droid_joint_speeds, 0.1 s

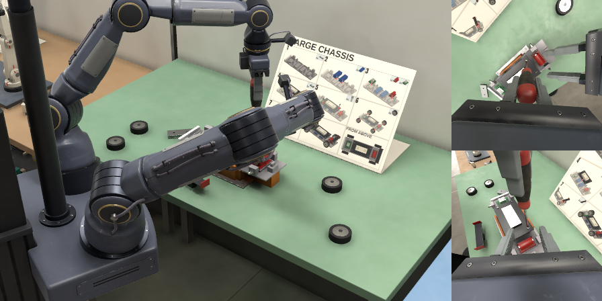R joints 29 47 46 85 -1 52 -82, 543 -64 179, 5 79 -62, 100 -6 0, 48. L joints -38 49 -19 56 -4 86 1, 546 -1 247, 0 0 -100, -41 -91 0, 29. Torso joints 530. Base. Camera -327 -1349 1101, 42 73 -54, 86 -51 -1

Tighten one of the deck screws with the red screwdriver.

[0.00, 0.00, 0.00, 0.00, 0.00, 0.00, 0.00, 0.56, 0.20, 0.02, 0.39, -0.07, -0.28, 0.08, -1.66, 1.00, 0.000, 0.000, 0.000, 0.00]
